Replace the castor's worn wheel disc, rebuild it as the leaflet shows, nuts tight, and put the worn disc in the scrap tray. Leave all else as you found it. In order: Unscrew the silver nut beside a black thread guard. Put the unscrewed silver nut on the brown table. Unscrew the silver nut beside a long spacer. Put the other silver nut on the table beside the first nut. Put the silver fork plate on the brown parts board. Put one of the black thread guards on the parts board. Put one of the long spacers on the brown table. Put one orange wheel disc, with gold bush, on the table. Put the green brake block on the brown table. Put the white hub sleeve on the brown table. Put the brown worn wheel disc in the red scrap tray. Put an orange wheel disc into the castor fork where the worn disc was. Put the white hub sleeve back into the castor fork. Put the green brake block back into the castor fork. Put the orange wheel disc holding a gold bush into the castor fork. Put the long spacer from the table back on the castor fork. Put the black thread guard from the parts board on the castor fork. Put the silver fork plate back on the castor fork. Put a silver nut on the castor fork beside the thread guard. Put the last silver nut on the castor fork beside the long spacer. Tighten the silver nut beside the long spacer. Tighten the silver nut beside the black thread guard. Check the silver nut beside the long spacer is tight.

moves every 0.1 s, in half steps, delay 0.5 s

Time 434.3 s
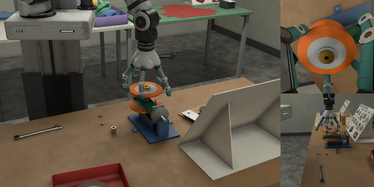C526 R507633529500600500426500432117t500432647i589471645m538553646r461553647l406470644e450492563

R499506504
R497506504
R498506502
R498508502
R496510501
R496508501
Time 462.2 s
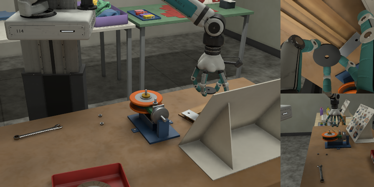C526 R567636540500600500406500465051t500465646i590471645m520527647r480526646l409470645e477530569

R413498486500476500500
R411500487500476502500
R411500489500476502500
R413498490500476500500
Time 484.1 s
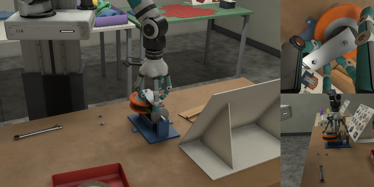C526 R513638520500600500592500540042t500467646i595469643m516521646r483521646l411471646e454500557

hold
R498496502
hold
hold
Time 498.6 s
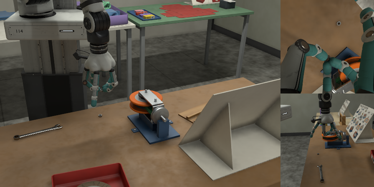C526 R469630520503600500599497515009t500487632i593470643m507510632r492510632l403469642e429481560

R560496517501500490500
R558498516501500490500
R559500514501500490500
R557502512501500490500
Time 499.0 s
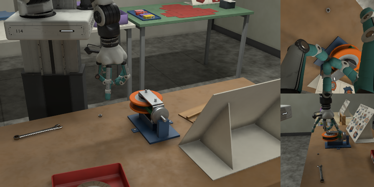C526 R482627524509600502599491515009t500487632i593470643m507510632r492510632l403469642e433482562

R555508512503500492500
R545514510503500492500
R533522509501500494500
R519524507
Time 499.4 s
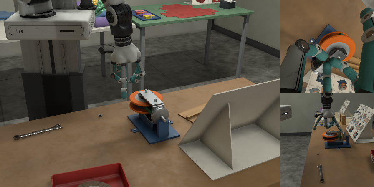C526 R496627527515599503598485515009t500487632i593470643m507510632r492510632l403469642e437484563

R509522505501500496500
R503518505
R497512504
R497504504
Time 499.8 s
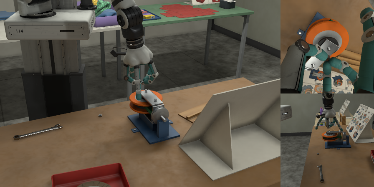C526 R506630529520598504597480514009t500487632i593470643m507510632r492510632l403469642e443488562

Rm497498497
R498500502
hold
hold
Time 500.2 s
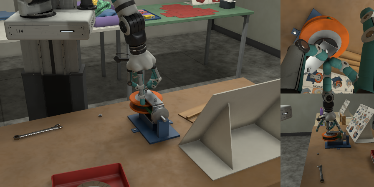C526 R508635529521598505597478514009t500487632i593470643m507510632r492510632l403469642e446490560

hold
hold
R496500501
R496502501
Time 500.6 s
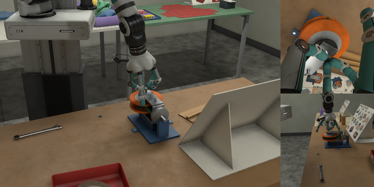C526 R508635530521598505597478514009t500487632i593470643m507510632r492510632l403469642e446491560

R498502502
hold
R498500502
R498502502m498498499
hold
R500500502
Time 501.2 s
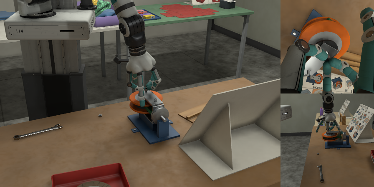C526 R508636530521598505597478514009t500487632i593470643m507510632r492510632l403469642e446491560

R500500502
R498502502
R498498502
hold
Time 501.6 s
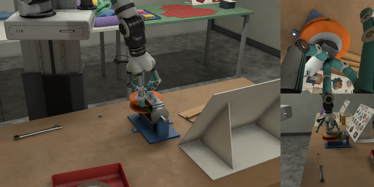C526 R508636530521598505597478514009t500487632i593470643m507510632r492510632l403469642e446491560

hold
hold
hold
hold
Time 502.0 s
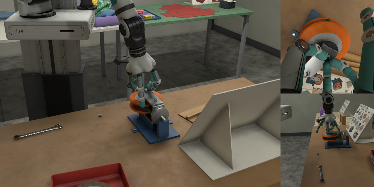C526 R508637530521598505597478514009t500487632i593470643m507510632r493510632l403469642e446491560

R498498502499504508500
R498498502496508516500
R498498502495510520500
R498498500497510520500
R498500500497510520500
R498500500497514518500m499498498
